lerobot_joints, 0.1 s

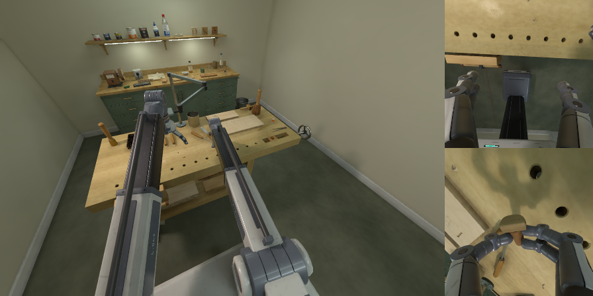R joints 9 88 256 -6 -68 -151, 797 -311 54, 32 -15 -94, -75 56 -34, 11, tips 0 -17 130, 12 11 131, -12 10 130. L joints -17 109 230 0 -109 107, 639 -11 271, 0 0 -100, 0 -100 0, 126, tips 0 75 145, 12 -74 147, -12 -74 147. Torso joints 715. Camera 38 -33 771, 67 -28 -69, -39 -92 0
{"right_j1.pos": 8.9, "right_j2.pos": 88.2, "right_j3.pos": 256.0, "right_j4.pos": -5.9, "right_j5.pos": -68.5, "right_j6.pos": -151.5, "right_grip.pos": 9, "right_thumb_x.pos": 0.0, "right_thumb_y.pos": -17.3, "right_thumb_z.pos": 130.1, "right_index_x.pos": 11.5, "right_index_y.pos": 11.1, "right_index_z.pos": 130.5, "right_middle_x.pos": -11.5, "right_middle_y.pos": 10.4, "right_middle_z.pos": 130.1, "left_j1.pos": -17.1, "left_j2.pos": 109.0, "left_j3.pos": 230.1, "left_j4.pos": 0.0, "left_j5.pos": -109.0, "left_j6.pos": 107.1, "left_grip.pos": 100, "left_thumb_x.pos": 0.0, "left_thumb_y.pos": 75.2, "left_thumb_z.pos": 145.4, "left_index_x.pos": 11.5, "left_index_y.pos": -74.1, "left_index_z.pos": 146.5, "left_middle_x.pos": -11.5, "left_middle_y.pos": -74.1, "left_middle_z.pos": 146.5, "t1.pos": 715.0}

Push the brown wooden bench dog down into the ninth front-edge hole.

{"right_j1.pos": 6.8, "right_j2.pos": 88.3, "right_j3.pos": 254.6, "right_j4.pos": -14.0, "right_j5.pos": -70.2, "right_j6.pos": -153.6, "right_grip.pos": 0, "right_thumb_x.pos": 0.0, "right_thumb_y.pos": -7.3, "right_thumb_z.pos": 124.1, "right_index_x.pos": 11.5, "right_index_y.pos": 3.7, "right_index_z.pos": 126.3, "right_middle_x.pos": -11.5, "right_middle_y.pos": 3.8, "right_middle_z.pos": 126.3, "left_j1.pos": -17.1, "left_j2.pos": 109.0, "left_j3.pos": 230.0, "left_j4.pos": 0.0, "left_j5.pos": -109.0, "left_j6.pos": 107.1, "left_grip.pos": 100, "left_thumb_x.pos": 0.0, "left_thumb_y.pos": 75.2, "left_thumb_z.pos": 145.4, "left_index_x.pos": 11.5, "left_index_y.pos": -74.1, "left_index_z.pos": 146.5, "left_middle_x.pos": -11.5, "left_middle_y.pos": -74.1, "left_middle_z.pos": 146.5, "t1.pos": 715.0}
